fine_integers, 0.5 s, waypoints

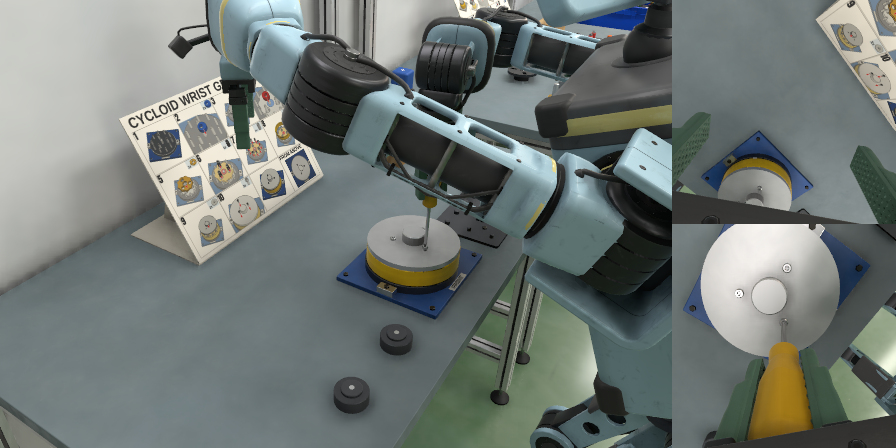R 355 39 191, 1 0 -100, -69 -72 0, 27. L 618 188 301, 0 0 -100, 60 -80 0, 110. Base. Camera 12 855 688, 46 -70 -54, -84 -54 0
35534,3904,19112,-29153,11676,-120,2678,61776,18798,30112,29771,9893,-14,10954,0,0,0

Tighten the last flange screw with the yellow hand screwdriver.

35674,3954,18511,-22484,21981,-45,32,61831,18807,30100,29772,9893,-18,10954,-15,-6,1
